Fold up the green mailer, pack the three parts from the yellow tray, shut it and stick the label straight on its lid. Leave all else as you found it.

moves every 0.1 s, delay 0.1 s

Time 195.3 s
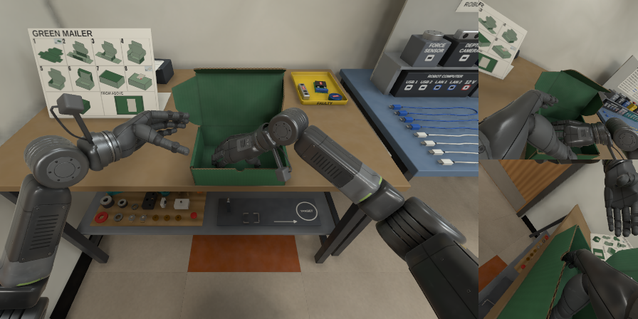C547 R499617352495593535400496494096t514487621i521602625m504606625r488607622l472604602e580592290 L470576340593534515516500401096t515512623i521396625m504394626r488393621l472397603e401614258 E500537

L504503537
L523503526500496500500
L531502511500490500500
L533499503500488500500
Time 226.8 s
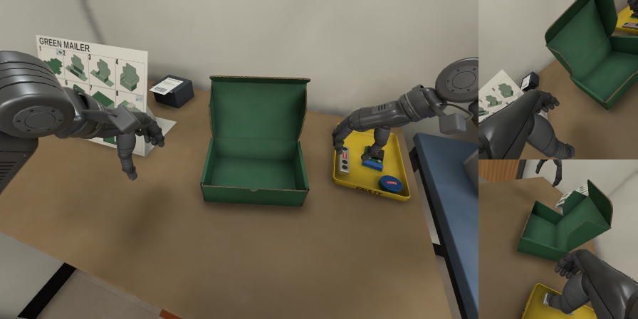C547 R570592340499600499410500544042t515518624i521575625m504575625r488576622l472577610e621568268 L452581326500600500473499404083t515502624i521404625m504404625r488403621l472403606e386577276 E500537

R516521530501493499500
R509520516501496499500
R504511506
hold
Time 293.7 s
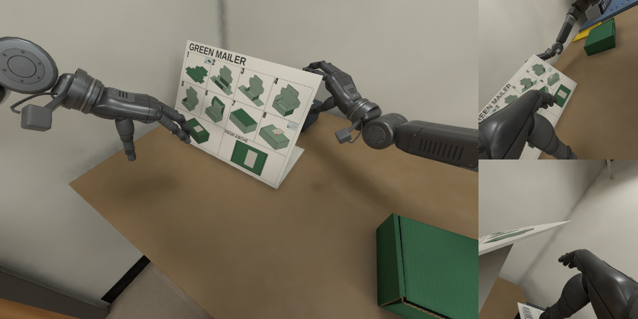C547 R552577387457548576476412542096t515488623i521606624m504606625r488607622l472603603e615549278 L458577330513599505407514467096t515512623i521395624m504394626r487393622l472396602e375545268 E500537

hold
hold
hold
hold
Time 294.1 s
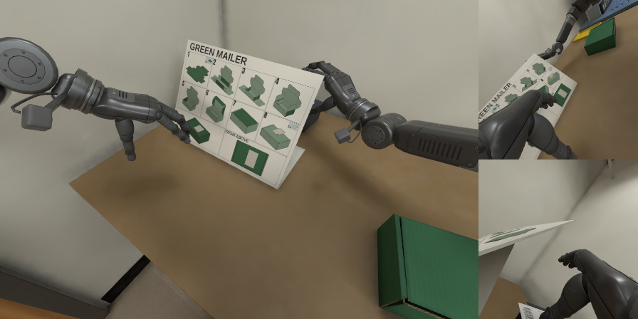C547 R552577387457549576476413542096t515488623i521606624m504606625r488607622l472603603e615549278 L459577330513599505407514467096t515512623i521395624m504394626r487393622l472396602e376545267 E500537

hold
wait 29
R500501499t500502501i500497501r500499500l500499501
R499512498t500512502i500491501m500494500r500494500l500495503
R498524497t500518502i500486501m500489500r500488500l500491505
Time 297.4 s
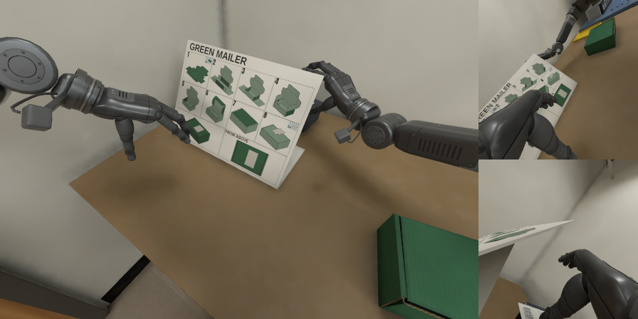C547 R552577387457549576476413542096t515488623i521605624m504606625r488607622l472603603e615549278 L458577330513599505407514467096t515512623i521395624m504394626r487393622l472396602e376545267 E500537

R498531497t500515501i500488500m500488500r500488500
R499531499t500510500i500489500m500488500r500488500l500491504
R498531500t500510500i500489500m500488500r500488500l500489502e491514508
R498530501t500512500i500488500m500488500r500488500l500488501e489513509
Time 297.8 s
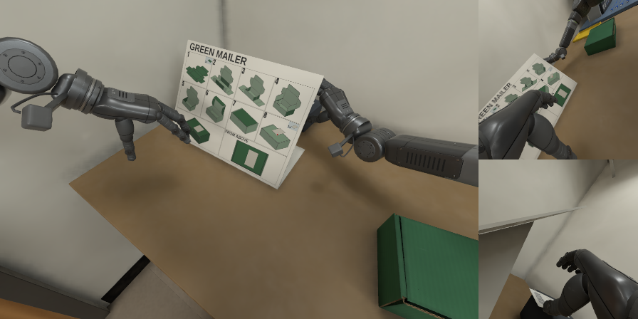C547 R551589387457549576476413542071t515506625i521589625m504593625r488593622l473592608e613555279 L458577330513599505407514467096t515512623i521395624m504394626r487393622l472396602e376545267 E500537

R497525501t500511500i500489500m500488500r500488500l500489500e490512508
R499517501t500509500i500489500m500488500r500488500l500490499e492510506
R499510500t500507500i500495500m500489500r500490500l500496500
Rt500502500i500496500m500495500r500495500l500496500
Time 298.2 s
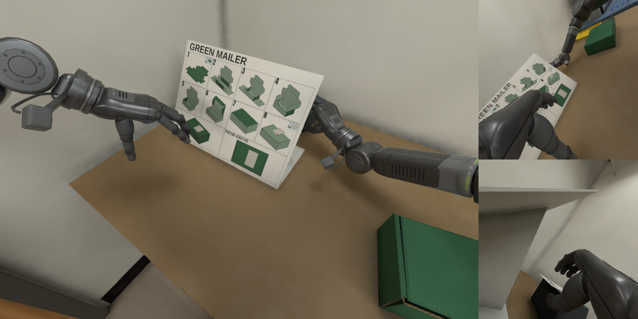C547 R550600388457549576476413542044t515518625i521575626m504578625r488578622l473577609e610560282 L458577330513599505407514467096t515512623i521395624m504394626r487393622l472396602e376545267 E500537

Rm500499500r500497500
Rt500506498i500495499m500499499
Rt500502500i500499500m500498500
hold
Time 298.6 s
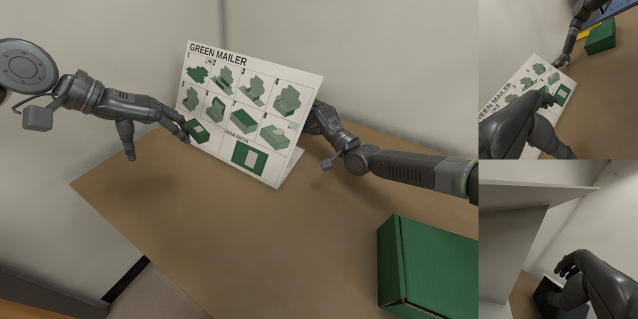C547 R550601388457549576476413542035t515522625i521571625m504573625r488572622l473574609e609561283 L458577330513599505407514467096t515512623i521395624m504394626r487393622l472396602e376545267 E500537

R500498500
R496498506
R493499512
R490499515
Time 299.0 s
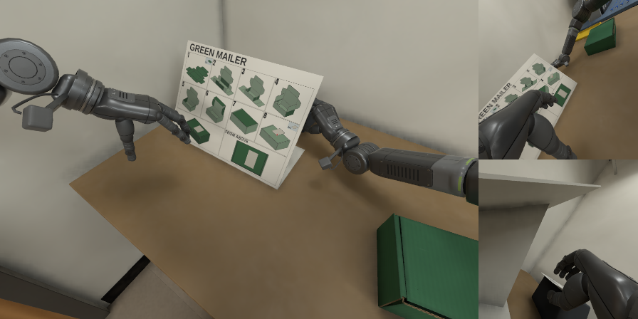C547 R550601389457549576476413542033t515523625i521570626m504571625r488572622l473574609e608561284 L458577330513599505407514467096t515512623i521395624m504394626r487393622l472396602e376545267 E500537

R491499516
R490498515
R491499515
R492499512
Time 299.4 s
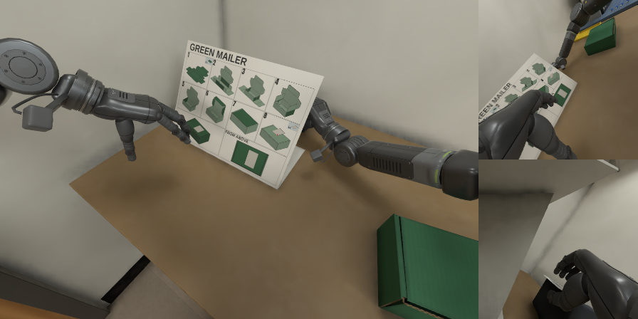C547 R546601396457549576476413542033t515523625i521570626m504571625r488572622l473574609e602562288 L459577330513599505407514467096t515512623i521395624m504394626r487393622l472396602e376545267 E500537

R495499508
R498499504
hold
hold
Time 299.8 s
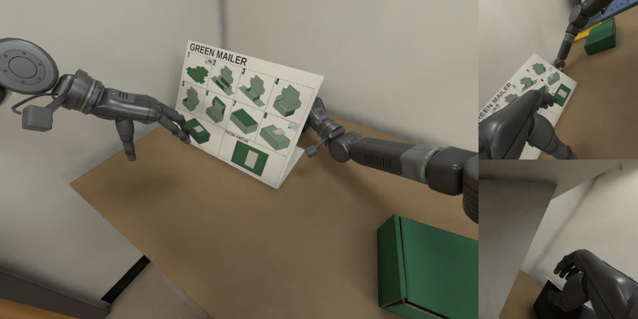C547 R544601400457549576476413542033t515523625i521570626m504571625r488572622l473574609e598564291 L459577330513599505407514467096t515512623i521395624m504394626r487393622l472396602e376545267 E500537

hold
hold
hold
R501498499
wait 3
Rt500506500i500494500m500495500r500495500l500495500
R501499500
Rt500506500i500494500m500495500r500495500l500495500
Rt500506500i500494500m500495500r500495500l500495500
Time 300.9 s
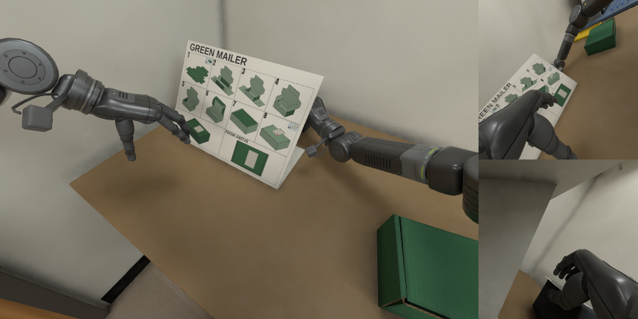C547 R544601400457549576476413542025t515527625i521566626m504567626r488568622l473570609e598564291 L458577330513599505407514467096t515512623i521395624m504394626r487393622l472396602e376545267 E500537

Rt500505500i500494500m500495500r500495500l500495500
R500498498t499506500i500494500m500495500r500495500l500495500
Rt499506500i500494500m500494500r500495500l500495500
Rt500506500i500494500m500495500r500495500l500495500
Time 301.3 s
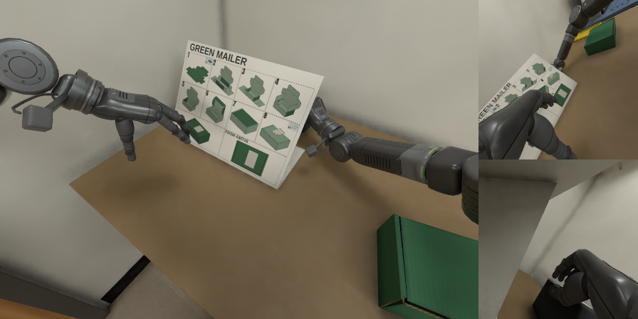C547 R544601400457549576476413542013t515533625i521559626m504561626r488562622l472564609e598564291 L459577330513599505407514467096t515512623i521395624m504394626r487393622l472396602e376545267 E500537

Rt500506500i500493500m500494500r500494500l500495500
Rt500506499i500494499m500494499r500494500l500495500
Rt500501499i500498499m500494500r500494500l500495500
R500498500t501510497i499493498m500499499r500492500l500492500
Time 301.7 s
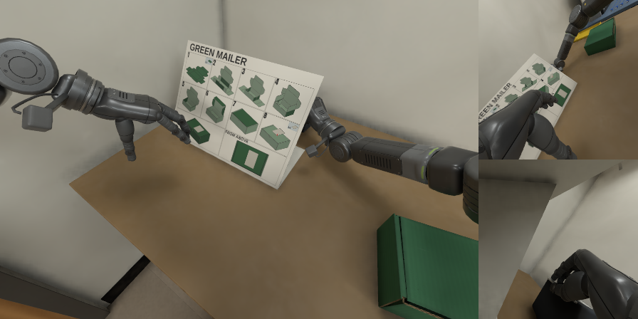C547 R544601400457549576476413542002t515537626i521555627m504554626r488555622l472558609e598564291 L458577330513599505407514467096t515512623i521395624m504394626r487393622l472396602e376545267 E500537

R501496500t502520493i499488496m500498498l500493500
R502493500t503529488i498483493m500496497
R502492501t503530486i498481491m500495497
R502494501t502528487i498479491
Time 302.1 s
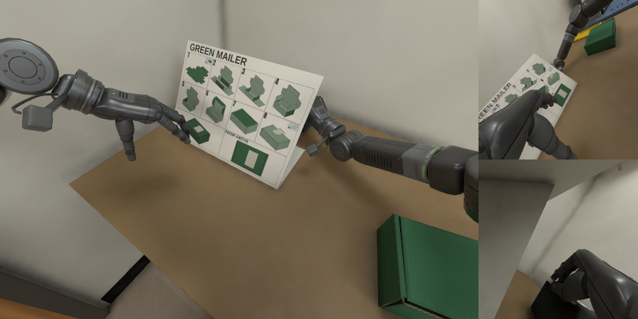C547 R544600400456548576477412542000t516541624i521555627m504552624r488548622l472550609e598563291 L458577330513599505407514467096t515512623i521395624m504394626r487393622l472396602e376545267 E500537

Rm500495498r501496498e498496502
Rt502525488m500495497r501493496
hold
hold
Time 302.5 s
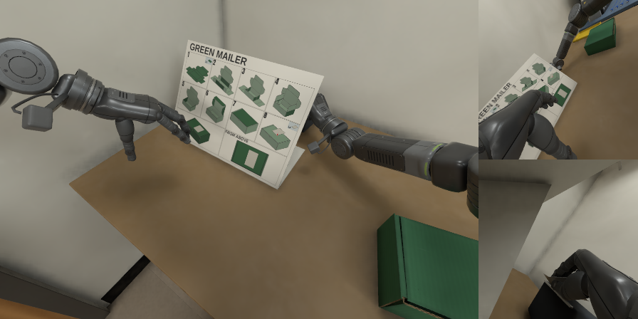C547 R545598400457549576476413542000t516543624i522553626m504552624r487549622l472549609e598561291 L458577330513599505407514467096t515512623i521395624m504394626r487393622l472396602e376545267 E500537

R505488501499501502500
R511477504497501505500
R515471505496500507500
R515472503496500507500
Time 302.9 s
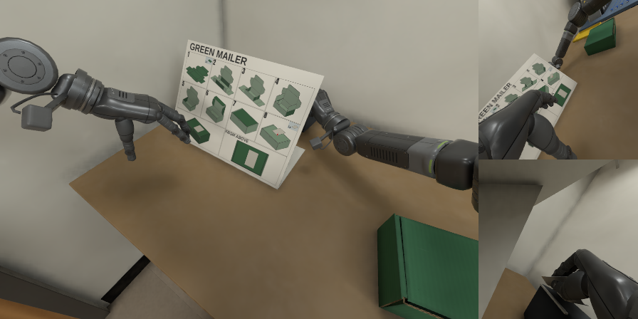C547 R546596401456548576478413543000t516543624i522553626m504551623r487548621l472549609e599559290 L459577330513599505407514467096t515512623i521395624m504394626r487393622l472396602e376545267 E500537

R516473500496500506500e508483496
R517472498496501506500e510483494
R517473496495502506500e512484491
R517473494495502507500t500525488m501496498e513486490
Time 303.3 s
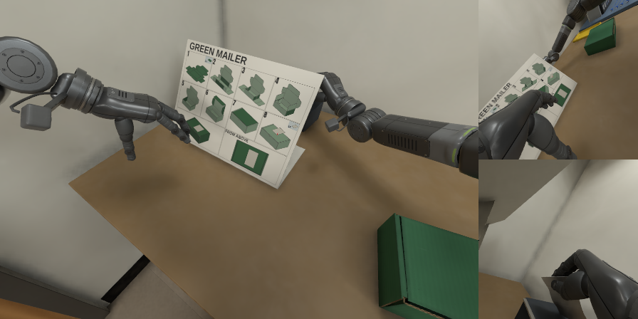C547 R553583402452549573487414549000t516543624i522553626m504551623r487547621l472549609e603553288 L458577330513599505407514467096t515512623i521395624m504394626r487393622l472396602e376545267 E500537

R516474492496502507500e514487488
R515476491496503506500
R509483494
R504493497i497479490
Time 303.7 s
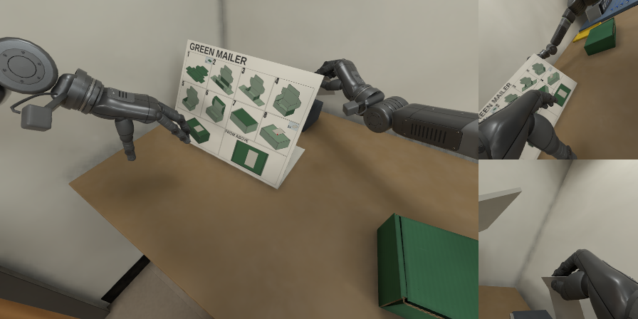C547 R559573400449548571497416555000t516543624i522553626m504551623r487547621l472549609e609548283 L458577330513599505407514467096t515512623i521395624m504394626r487393622l472396602e376545267 E500537

hold
hold
hold
hold
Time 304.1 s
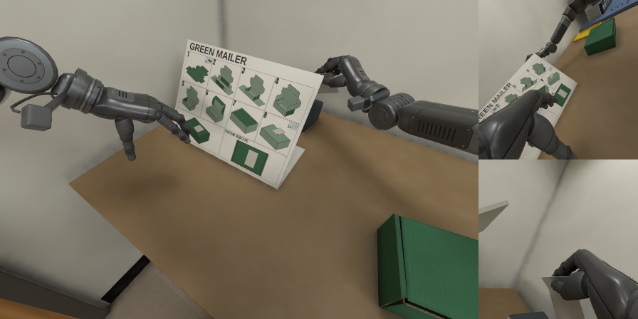C547 R560572399450549571498417555000t516543624i521553626m504551623r487547621l472549609e610547282 L458577330513599505407514467096t515512623i521395624m504394626r487393622l472396602e376545267 E500537

hold
B499499493
B496498482
Rt499524489m500497499 B493496469
B490495457
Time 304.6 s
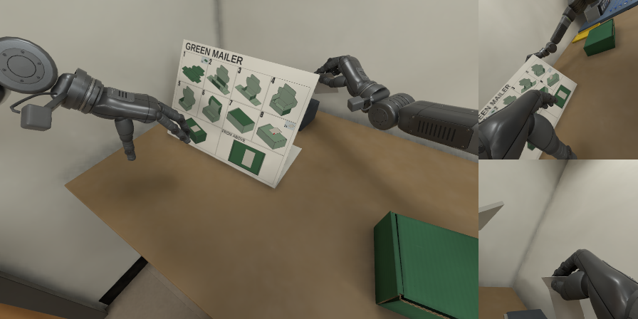C547 R561572399450549571498417556000t516543624i521553626m504551623r487547621l472549609e610547282 L459577330513599505407514467096t515512623i521395624m504394626r487393622l472396602e376545267 E500537

B487494446
B485493437
B484492430
B483492426
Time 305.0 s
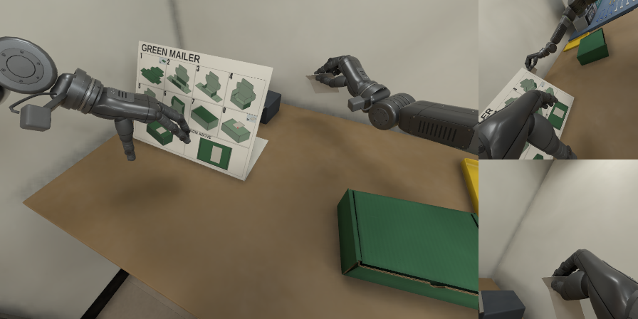C547 R561572399450549571498417555000t516543624i521553626m504551624r487547621l472549609e610547282 L459577330513599505407514467096t515512623i521395624m504394626r487393622l472396602e376545267 E500537

B482492423
B482492424
B483492427
B485492433
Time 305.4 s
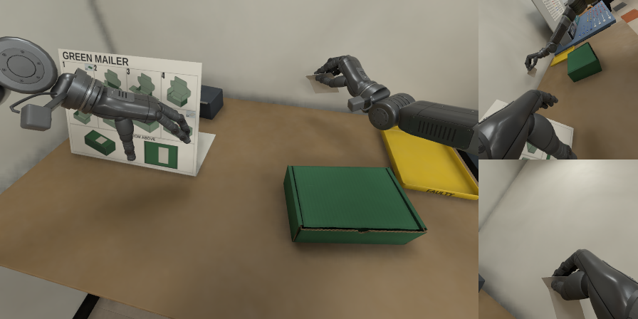C547 R561572399450549571498417555000t516543624i521553626m504551624r487547621l472549609e610547282 L458577330513599505407514467096t515512623i521395624m504394626r487393622l472396602e376545267 E500537

B486493438
B488494448
Rt498524488r502494497 B490496458
B493497470
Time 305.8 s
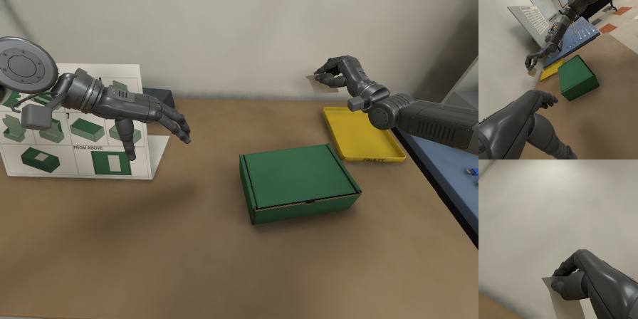C547 R560572399449549571498417555000t516542624i521553626m504551624r487547621l472549609e611547280 L458577330513599505407514467096t515512623i521395624m504394626r487393622l472396602e377545269 E500537

B496498483
hold
hold
hold
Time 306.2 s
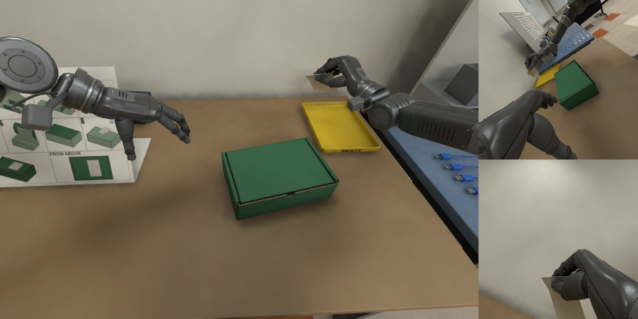C547 R560572399449548571498417555000t516542624i521553626m504551624r488547621l472549609e610547283 L458577330513599505407514467096t515512623i521395624m504394626r487393622l472396602e376545268 E500537

hold
hold
hold
hold
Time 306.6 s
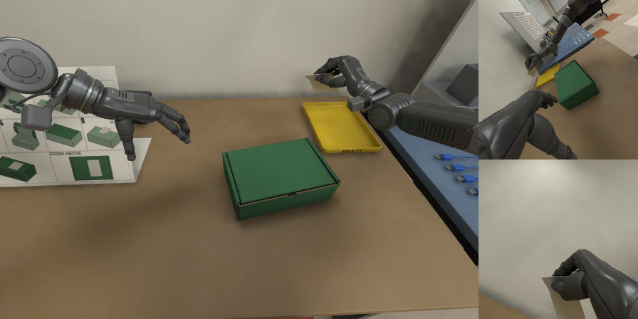C547 R560572399450549571498417555000t516542624i521553626m504551624r488547621l472549609e610547282 L458577330513599505407514467096t515512623i521395624m504394626r487393622l472396602e376545267 E500537

R492498486499493504500 L507501501499501501500t500498501i500504501m500502500r500503500l500502501
R485497473497486507500 L514502502498501502500t500497501i500505502m500501500r500506500l500503502
R482497466496482509500 L519503502498501503500t500484504i500511503m500504501r500505500
R481497465495481510500 L519503502498501503500t500497501i500501500m500504500
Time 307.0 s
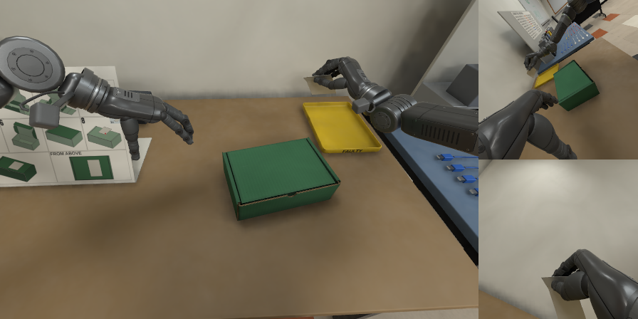C547 R558571396444548568498417556000t516542624i521553626m504551624r488547621l472549609e612546280 L460577330512599504406513467096t515511623i521397625m504395625r487395622l472397603e378545270 E500537

R479497465495481510500 L518503502498501502500t500490502i500505501m500503500
R479497466496481509500t497524489i498479490r501495497 L518503502498501502500t500505499i500496499m500500499
R479496466496481510500e504506497 L518503502498502502500m500500499
R480497467496482510500 L518503503498502503500
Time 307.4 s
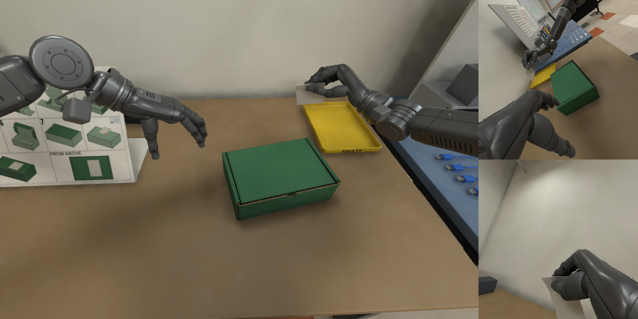C547 R548570380421541545493420560000t515542624i521553626m504551624r488547621l472549609e614544278 L468579332508600500405508468086t515501626i521402626m504399626r487398622l472399604e383544276 E500537

R480498467496482509500 L518504503497501503500
R479497465496482509500 L518503502498501502500e516494514
R477499460496483508500 L517503502498501502500
R476502455496486507500 L518502502498501502500
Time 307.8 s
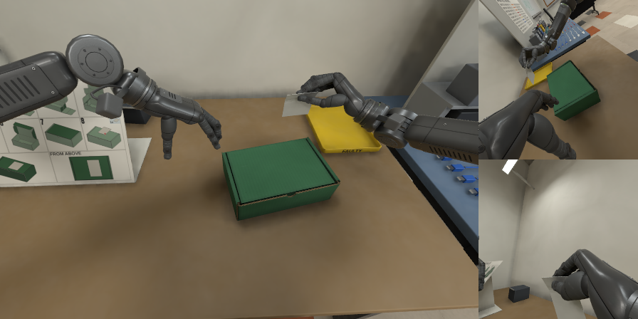C547 R539569366408532521488423562000t515542624i520553626m504551624r487547621l472549609e615546277 L476581333504600496405503470093t515507625i521399626m504399625r487398622l472399604e389542282 E500537

R477506452497492504500 L518504502498501502500
R479507452497496502500e515504483 L518503502498502502500
R484506459e512502486 L518503502498502503500
R488505469499499500500e508502490 L517503502498501502500
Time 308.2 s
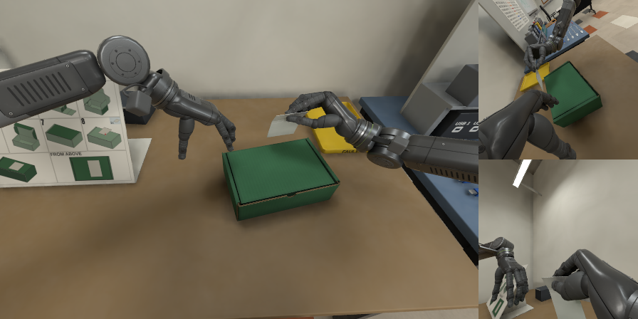C547 R530571347404526508485425564000t515542624i520553626m504551624r487546621l472549609e620548272 L483583334501600493404499472093t515507625i521399626m504399625r487398622l472399604e396541288 E500537

R494502484e504502495 L510502502
R497500494e500501500 L503500500500500500500
Re500500500
hold
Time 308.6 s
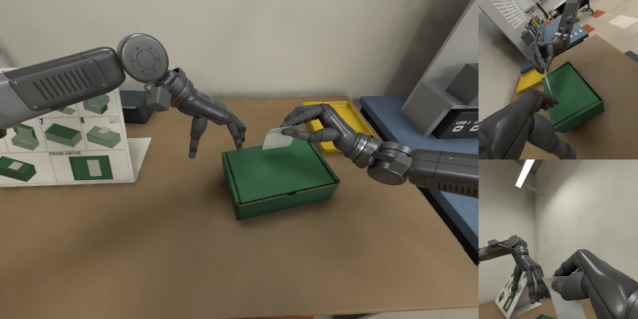C547 R527573339404526507485425565000t515542624i520553626m504551624r487546621l472549609e622548269 L488584335499600491404496473093t515507625i521399626m504399625r487398622l472399604e401541291 E500537

L499499499500500500500
hold
hold
hold
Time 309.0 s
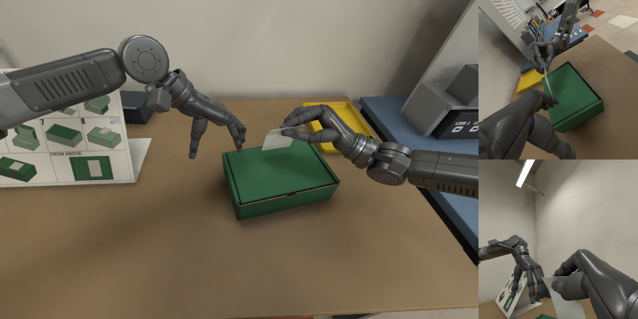C547 R527573339404526507484425565000t515542624i520553626m504551624r487546621l472549609e622548269 L488584335499600491404496473093t515507625i521399626m504399625r487398622l472399604e401541291 E500537

Rr501496498 L499498499
R498499499
hold
hold
L499499499
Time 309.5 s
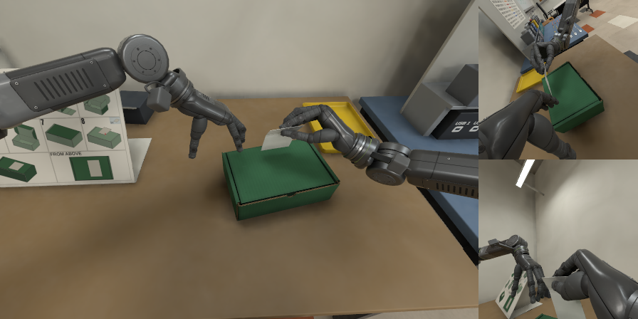C547 R526573339404526506484425565000t515542624i520553626m504551624r487547621l472549609e622548269 L488584335499600491404496473093t515507625i521399626m504399625r487398622l472399604e401541291 E500537

hold
R499500502500499500500
R497504506500498500500
R495508508499497499500
R495510507499497499500
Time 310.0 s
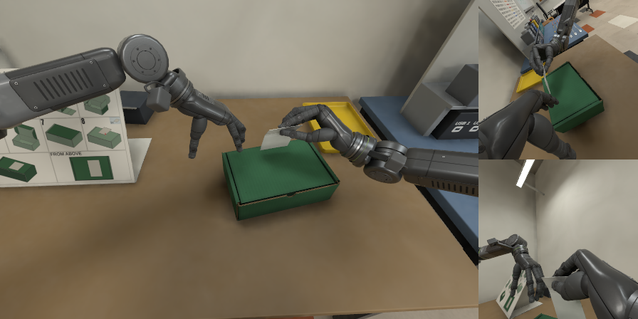C547 R526574341403526505483426565000t515542624i520553626m504551624r487547621l472549609e621549271 L488584335499600491404496473093t515507625i521399626m504399625r487398622l472399604e401541291 E500537

R497510501498498499500
R500509494
R502507489497500499500e506507493
R503507487497500499500e508508491
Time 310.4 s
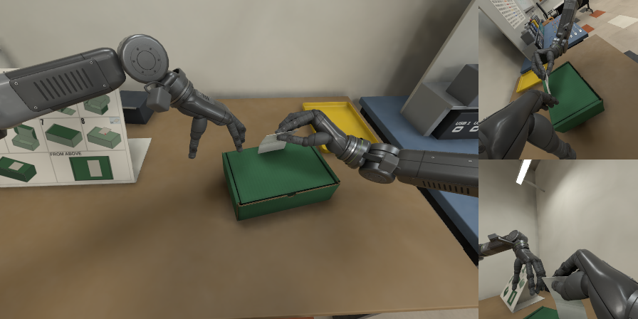C547 R525578341404527502481427566000t515542624i520553626m504551624r487547621l472549609e619550273 L488584335499600491404496473093t515507625i521399626m504399625r487398622l472399604e401541291 E500537

R503507487496500499500e508506490
R502508488495500498500e506502492
R502508489494500498500e504499494
R501510490493500498500
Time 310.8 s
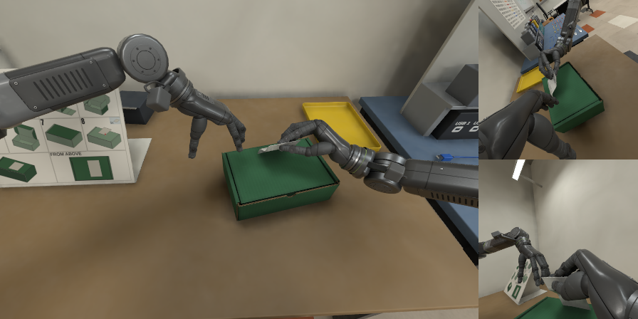C547 R526582336404529500479432571000t514542624i520553626m504551624r487547621l472549609e622552269 L488584335499600491404496473093t515507625i521399626m504399625r487398622l472399604e401541291 E500537

R501510492492500498500
R501510494492500498500t498524489i499478490
R501509495492500497500t499524489e502502497
R500509497492500497500i499479490e503503496
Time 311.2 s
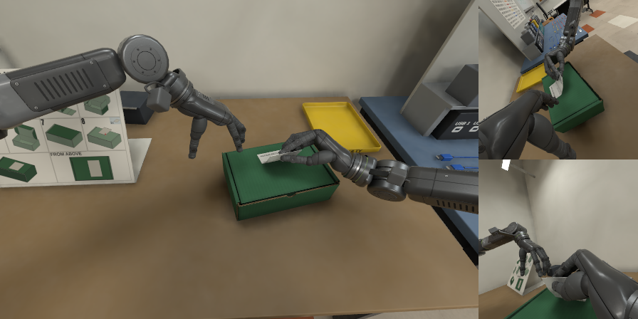C547 R527587333405531497478441578000t514541624i520552626m504551624r487547621l472549609e623552267 L488584335499600491404496473093t515507625i521399626m504399625r487398622l472399604e401541291 E500537

R500508497492500497500
R499510498492500497500m500498499
R499507499493500498500t498522491i499482492m500499500r501496498l501499499
Rt498519492i499484492m500501500r501497499l499498499
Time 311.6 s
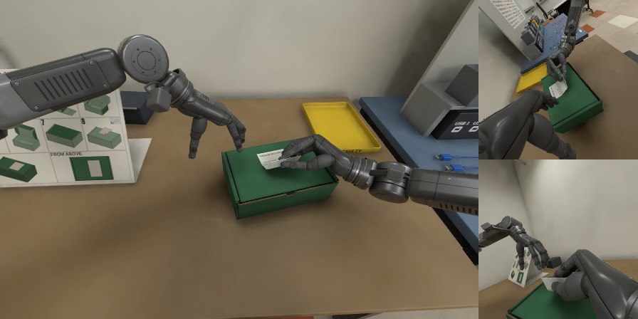C547 R527591332406534493476451584000t513540624i520551626m504550623r488547621l473551610e624552266 L488584335499600491404496473093t515507625i521399626m504399625r487398622l472399604e401541291 E500537

Rt500523491i499483492
Rt501526489i500481491m500498498l497498499
Rt501527488m500497498l496497499
Rt501528487i497482491r500498499l495497499 L501499500
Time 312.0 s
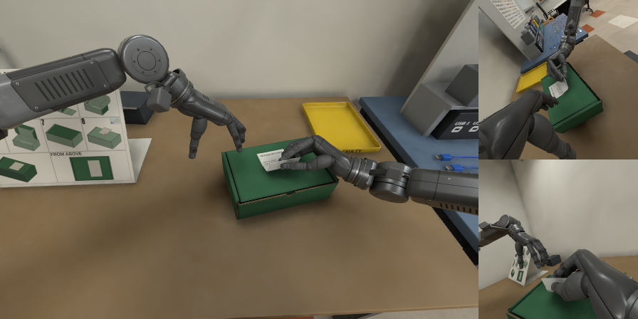C547 R527591332406534492476453585000t514539625i522551626m504550623r488546621l474551610e624551267 L488584335499600491404496473093t515507625i521399626m504399625r487398622l472399604e401541291 E500537

Ri498481491 L512501503500500501500
L524503507
L531505509499500501500
Ri497482492l494497500 L532505510500500501500e531499515
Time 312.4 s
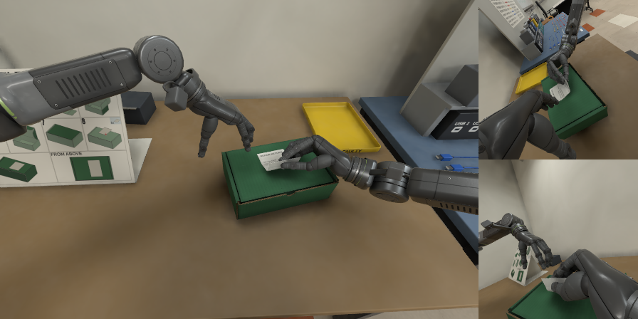C547 R527591332406534492476452584000t514539625i523551626m504549622r488546621l474552609e624551267 L494585337498599490404495473093t515507625i521399626m504399625r487398622l472399604e406541294 E500537

L531506509500500501500e531498513
L529509508e529500511
Rt502528488i498481491l492498499 L525516504
L518522501
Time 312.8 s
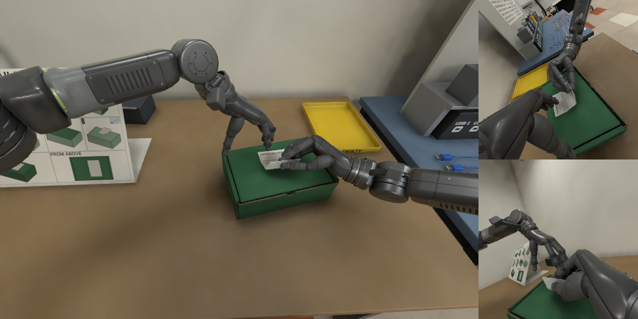C547 R527591332406534492476453585000t513540625i520551626m504549622r488546621l474551610e624552266 L507589341496599489404494473093t515507625i521399626m504399625r487398622l472399604e418541299 E500537

L509519500
Ri497483492 L503512499
L499508499
Rt503529487l492498500 L499508499
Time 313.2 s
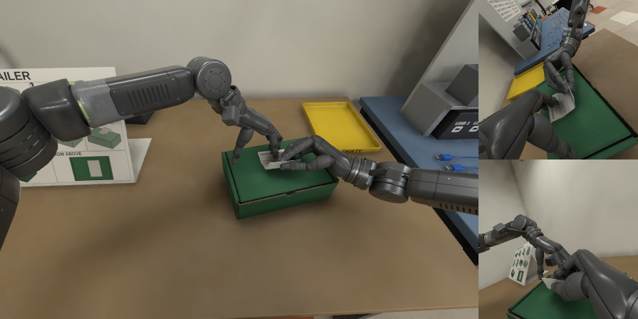C547 R527591332406534492476452585000t514539625i523550626m504549622r488547621l474552609e624552266 L511596341496599490404494473093t515507625i521399626m504399625r487398622l472399604e422544301 E500537

L499508499
L498509499500500501500m500499501
L498509499
Lm499498502
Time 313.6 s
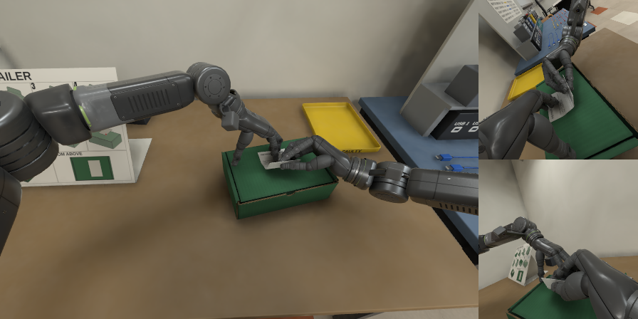C547 R527591332406535493476452584000t514539625i523550626m504549622r487547621l473552610e624552267 L511598342498600491404496473092t515507625i521399626m505400624r487398622l472399604e422546302 E500537

Rl491497499
hold
hold
R498498502t502515495i498492497m500499500r500499499l498499500 Lm498496503
R498495503t501500500i500499500m500499500r500500501l500500501
